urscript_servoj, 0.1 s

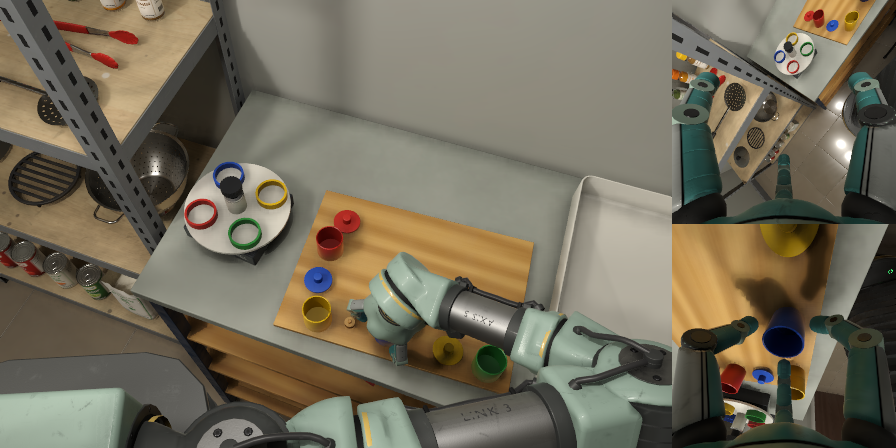R joints 78 86 -110 135 -143 72 89, 313 -386 894, 20 3 -98, -61 79 -10, 66, tips 0 -41 147, 36 20 146, -35 20 146. L joints 89 49 -37 140 -118 113 -89, 373 134 1263, 46 -50 -73, -80 -60 -8, 142, tips 0 82 147, 71 -41 147, -71 -41 147. Torso joints 433. Base. Camera -30 -308 1784, 52 0 -86, -5 -100 -3
servoj([1.3674, 1.5084, -1.9150, 2.3548, -2.4956, 1.2523, 1.5510]) # right
rq_move(137) # right
set_thumb([0.000, -0.041, 0.147]) # right
set_index([0.036, 0.020, 0.146]) # right
set_middle([-0.035, 0.020, 0.146]) # right
servoj([1.5469, 0.8549, -0.6462, 2.4494, -2.0546, 1.9803, -1.5536]) # left
rq_move(0) # left
set_thumb([0.000, 0.082, 0.147]) # left
set_index([0.071, -0.041, 0.147]) # left
set_middle([-0.071, -0.041, 0.147]) # left
set_torso([0.433])
set_base([0.000, 0.000, 0.0000])

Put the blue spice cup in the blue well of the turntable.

servoj([1.3563, 1.5006, -1.9205, 2.3467, -2.5028, 1.2394, 1.5618]) # right
set_index([0.036, 0.021, 0.146]) # right
set_middle([-0.036, 0.021, 0.146]) # right
set_base([0.000, 0.000, 0.0002])
